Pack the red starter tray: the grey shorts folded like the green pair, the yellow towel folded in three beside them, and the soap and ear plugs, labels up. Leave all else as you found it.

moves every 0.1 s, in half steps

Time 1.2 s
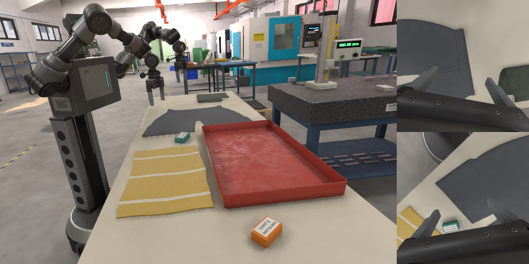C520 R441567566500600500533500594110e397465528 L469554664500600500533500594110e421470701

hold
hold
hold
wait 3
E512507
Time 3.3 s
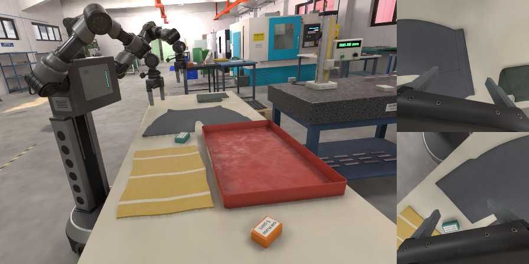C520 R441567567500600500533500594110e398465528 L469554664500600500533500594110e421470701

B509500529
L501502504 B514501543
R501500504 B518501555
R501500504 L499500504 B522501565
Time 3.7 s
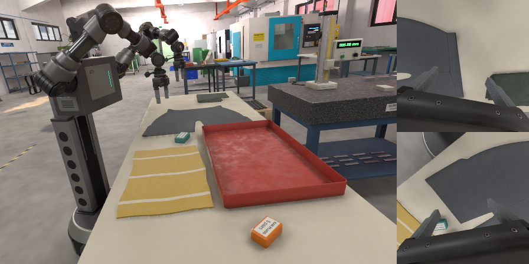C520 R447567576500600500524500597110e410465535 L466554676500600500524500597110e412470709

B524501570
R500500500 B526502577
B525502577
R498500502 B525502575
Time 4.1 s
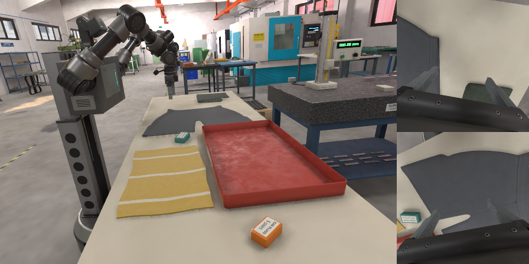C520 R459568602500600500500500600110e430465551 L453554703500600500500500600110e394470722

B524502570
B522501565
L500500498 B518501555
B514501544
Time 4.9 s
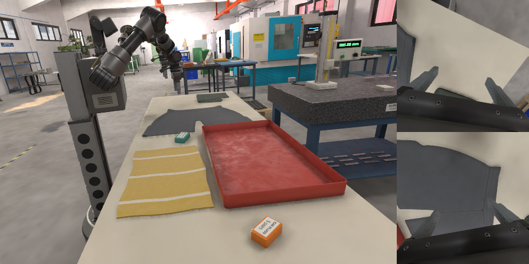C520 R463567631500600500475500597110e448465575 L432555728500600500475500597110e371470732

hold
hold
R500500502 L500500500
hold
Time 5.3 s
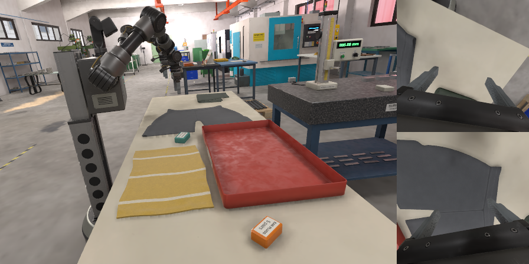C520 R463567631500600500475500597110e448465575 L433554728500600500476500597110e372470731

hold
hold
hold
R507498504502508499500
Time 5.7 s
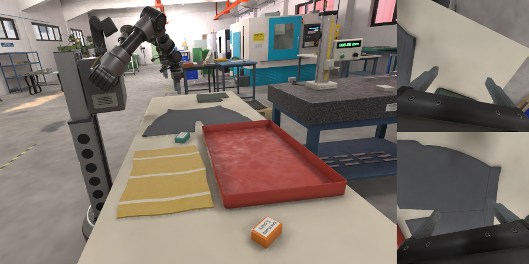C520 R463567631500600500476500597110e448465575 L433554727500600500476500597110e372470731

R520496509507518498500
R537494516513532499500
R555490518517546498500
R572488518519560497500
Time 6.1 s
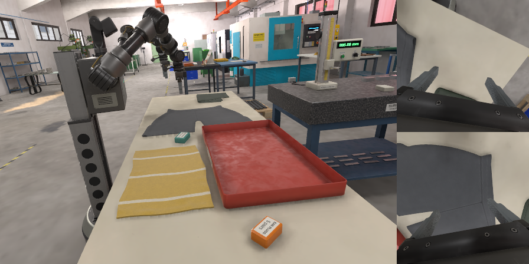C520 R470566634502600507497493600110e452467572 L433554728500600500476500597110e372470731

R588488518523572498500
R604488514529584501500
R621488502532594502500
R635490487532602504500
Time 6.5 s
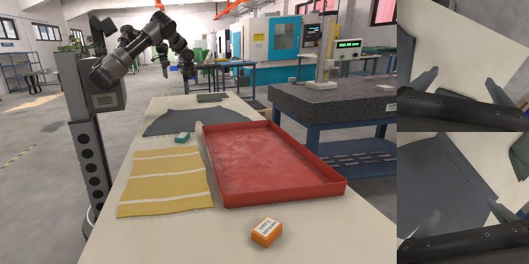C520 R491564636511597522552475582110e462474564 L433555728500600500476500597110e372470731

R646496469533610506500e550544451
R653504450535614509500e549548446
R654512430537616509500e548552442
R653520409536618511500e544556439
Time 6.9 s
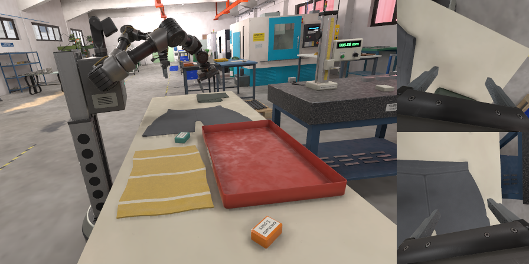C520 R522564627527591530594468511110e472484553 L433555728500600500476500597110e372470731

R646528389536618511500e540556440
R633534377533610508500
R616538371530604505500
R602540367528598505500
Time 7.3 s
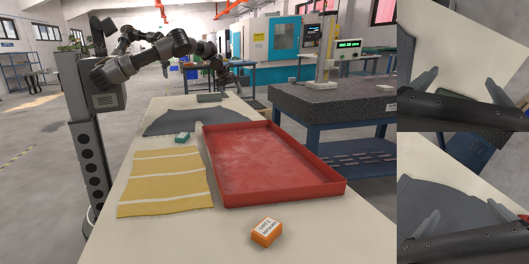C520 R547570606541588525578480440110e479496541 L433554727500600500476500597110e372470731

R582540372524586502500
R566538381520576501500e512538460
R547532398516562500500e508526469
R533524420513548499500
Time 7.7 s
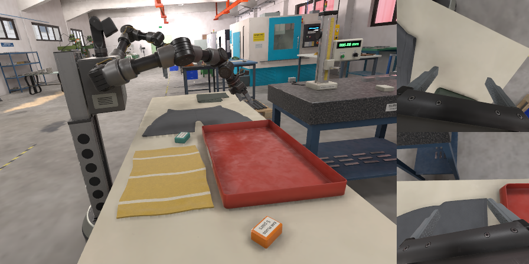C520 R564579578551585510525497403110e482505533 L433554727500600500476500597110e372470731

R521516443507532498500
R512508470502518499500
hold
hold
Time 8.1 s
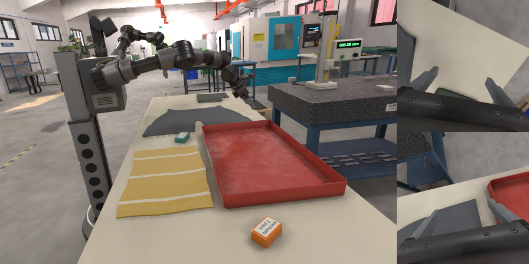C520 R567581570553585505509500400110e483507530 L433554727500600500476500597110e372470731

hold
hold
hold
L500500502
L496500507499500498500
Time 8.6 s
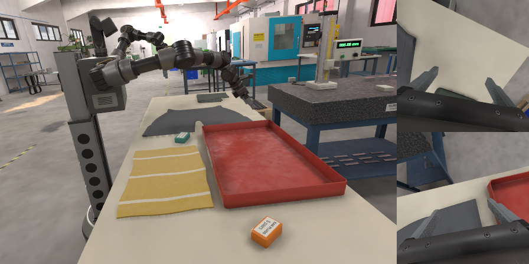C520 R567581570553585505509500400110e483507531 L433554728500600500476500597110e372470731

L494498515497502495500
R498500500 L491498520496504493500
L489500528494504490500
L486502531493504488500e456520518
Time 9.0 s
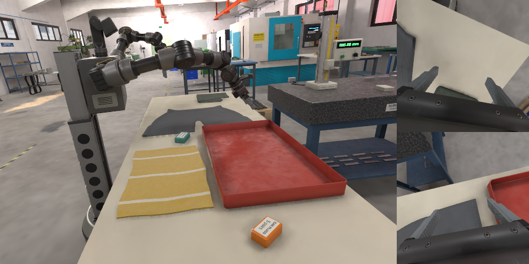C520 R567582570553585505509500400110e483507530 L431554732505600497478504597110e366473734

L485504535491506485500e450524518
L482508537492508483500
L481514541490510481500
L482522539488512481500e441558528
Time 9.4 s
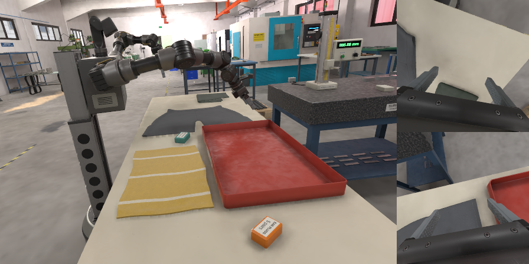C520 R567582570553585505509500400110e483507530 L428556739516598490484513598110e354481739

L484530537489514479500e444564527
L490538531488518474500e446576525
L498546524489522472500e452586525
L507554514489524470500
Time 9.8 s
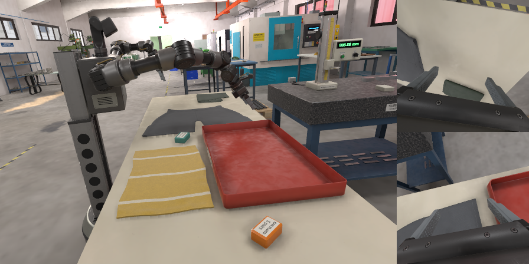C520 R567582570553585505509500400110e483507530 L426564746531592478501523597110e343496745

L519560505489526468500
L535566490492530465500e489618520
L552568476493536463500e510622517
L568568460495540462500e530620512
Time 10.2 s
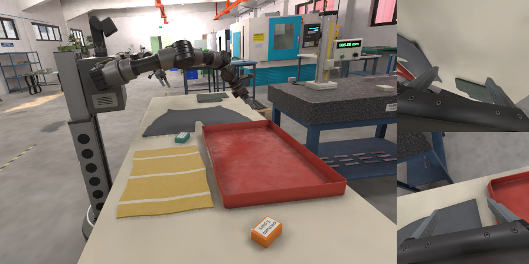C520 R567581570553585505509500400110e483507530 L431575745545582465524527593110e341520749

L582566445498542460500e548610506
L602554425501546457500e568606499
L613544407505550456500e589600492
L623530391508554453500e607584486
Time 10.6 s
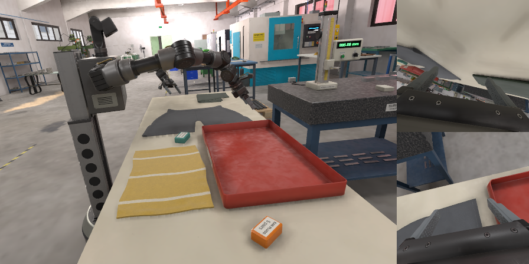C520 R567581570553585505509500400110e483507530 L449588733553567448559516579110e355543749

L628514378512554452500e619564479
L630498364517556449500e631546472
L628484353522558448500e644528462
L622470345524560446500e646506455
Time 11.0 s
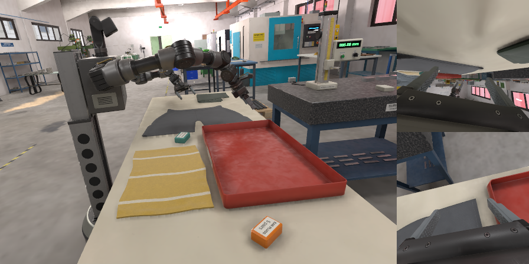C520 R567581570553585504509500400110e483507530 L479590702548553431587478543110e383553743

L607468346530558448500e643486450
L588490359538554456500e629468446
L569518382546548466500e618460441
L556532403553546470500e607450438
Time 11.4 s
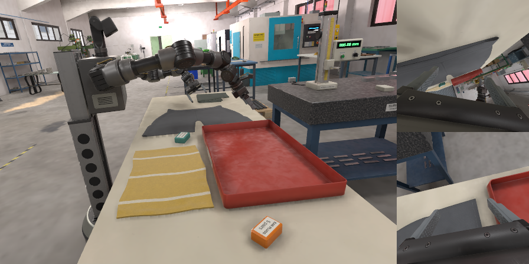C520 R567582570553585505509500400110e483507530 L498588673536559427584445498110e411548731

L550532418557544471500e599440436
L547524436557544471500e587432435
L544514456556542473500e575428434
L544506474558540474500e562428433
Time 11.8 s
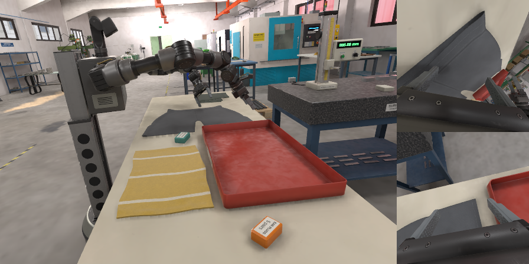C520 R567582570553585505509500400110e483507530 L508593658529578445562441449110e430535718

L543502492558536474500e555428440
L542496507556534475500e542430442
L543486517553530477500e532434448
L542480523551526480500e528440447
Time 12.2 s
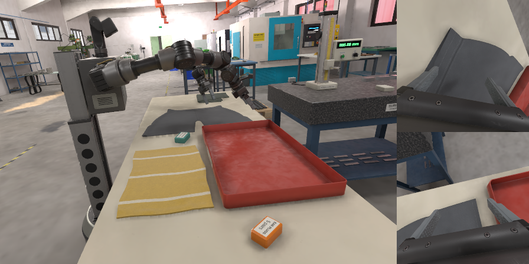C520 R567582570553585505509500400110e483507530 L517593659534589471536459416110e439520705

L539474524546524483500e520444454
L535470525541522484500e517450457
L530470526538518487500e509456463
L528468526532514488500e510466468
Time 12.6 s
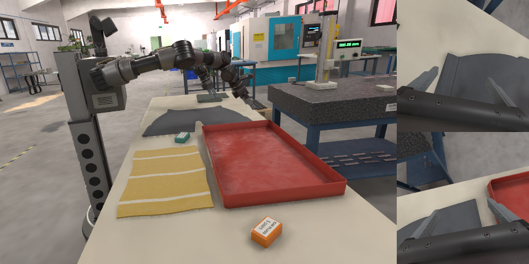C520 R567582570553585505509500400110e483507530 L525587664542591493517484403110e443510696

L524472520527512490500e507470471
L516478517520508493500
L510484511514506495500
L507490506
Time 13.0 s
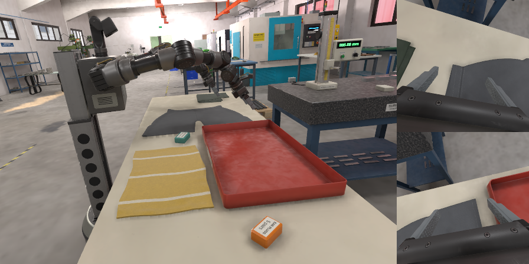C520 R567582570553585505509500400110e483507530 L529582668546589503510499400110e443505692

hold
hold
hold
R504518499500500500484 L504518499502500500484
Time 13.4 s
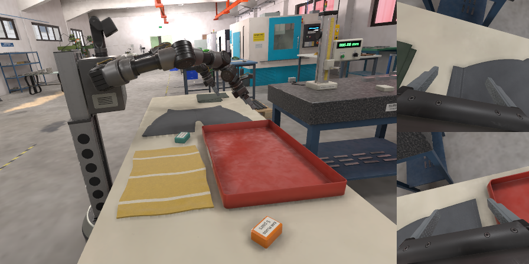C520 R567582570553585505509500400110e483507530 L529582668547588504509499400110e444505691

R511536499500500500468 L511536499502500500468
R515546500 L515548498500500500500
R515546498500500500461 L516546500500500500470
R513542499 L513544499
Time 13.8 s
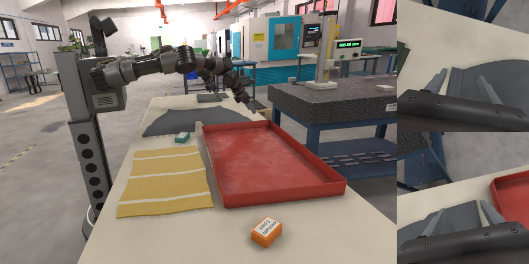C520 R570590569553585505509500400071e484513533 L532590668546589505509500400064e446511689

R511544499500500500473 L513542497500500498481
R511544499 L513544499
R513542499 L513544499
R508534500 L509536498
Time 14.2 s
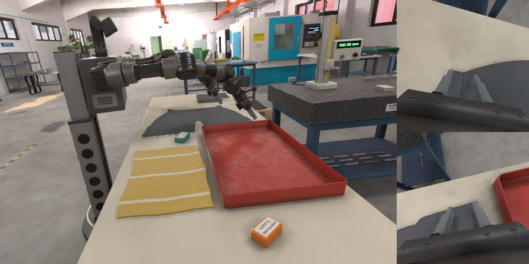C520 R572599569552585505509500400044e485521536 L535599668547588505509500400045e448518686

R502526500 L502524499
R499518498 L500518500
R498516500 L498518500
R500512500
